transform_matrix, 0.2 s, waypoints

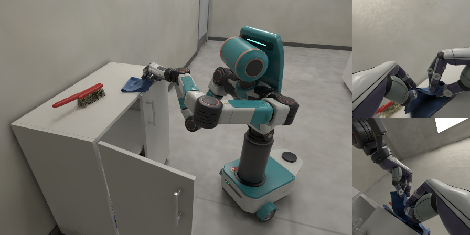R 483 -392 836, 91 28 -31, 30 9 95, 1, tips 15 39 122, 22 54 121, 4 56 124, -12 48 119, -28 50 106. L 521 -362 868, 46 -61 -64, -39 51 -77, 0, tips 15 -38 123, 21 -54 121, 5 -51 120, -13 -48 119, -28 -55 107. Camera 910 729 1350, -39 -75 -54, -89 46 0
right matrix: -0.294 0.299 0.908 0.483 0.956 0.090 0.280 -0.392 0.002 0.950 -0.312 0.836; gripper: 0.001; thumb: 0.015 0.039 0.122; index: 0.022 0.054 0.121; middle: 0.004 0.056 0.124; ring: -0.012 0.048 0.119; little: -0.028 0.050 0.106
left matrix: -0.797 -0.389 0.462 0.521 -0.603 0.511 -0.612 -0.362 0.002 -0.767 -0.642 0.868; gripper: 0.000; thumb: 0.015 -0.038 0.123; index: 0.021 -0.054 0.121; middle: 0.005 -0.051 0.120; ring: -0.013 -0.048 0.119; little: -0.028 -0.055 0.107

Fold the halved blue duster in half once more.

right matrix: -0.294 0.299 0.908 0.483 0.956 0.090 0.280 -0.392 0.002 0.950 -0.313 0.836; gripper: 0.000; thumb: 0.015 0.040 0.122; middle: 0.004 0.053 0.122; little: -0.028 0.051 0.106
left matrix: -0.798 -0.388 0.461 0.521 -0.603 0.512 -0.612 -0.362 0.002 -0.767 -0.642 0.868; thumb: 0.015 -0.040 0.122; index: 0.021 -0.053 0.120; middle: 0.005 -0.050 0.120; ring: -0.013 -0.049 0.119; little: -0.028 -0.054 0.107
